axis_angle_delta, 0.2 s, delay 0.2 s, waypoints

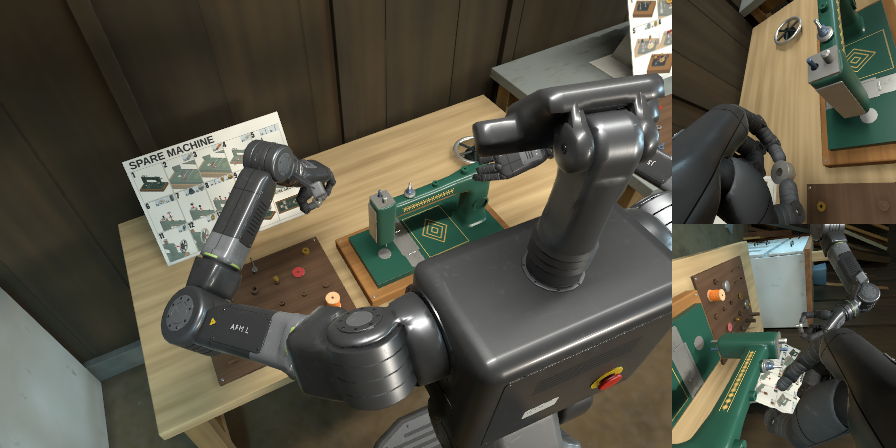R 400 -213 281, 66 32 -68, -27 95 18, 10, tips 15 29 124, 15 64 125, 6 43 75, -10 40 66, -22 39 59. L 492 143 261, 5 5 -100, -49 87 2, 9, tips 18 -29 106, 18 -62 108, 6 -45 62, -10 -43 56, -22 -42 51. Base. Camera -245 318 1036, 64 -18 -75, -36 -93 -8

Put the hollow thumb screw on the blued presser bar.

right position: 0.0 0.0 0.0; rotation: -0.46 0.89 -0.01 0.5; gripper: 1.1; thumb: 0.0 0.0 0.0; index: -0.1 0.1 0.1; middle: 0.0 0.0 0.0; ring: 0.0 0.1 -0.1; little: 0.0 0.0 -0.1
left position: -0.5 -5.1 0.9; rotation: 0.07 -0.16 -0.98 2.3; gripper: 0.0; thumb: 0.0 -0.2 -0.2; index: 0.1 0.5 -0.3; middle: 0.0 0.1 0.1; ring: 0.0 0.1 0.1; little: 0.1 0.1 0.1
base: 0.0 0.0 0.0
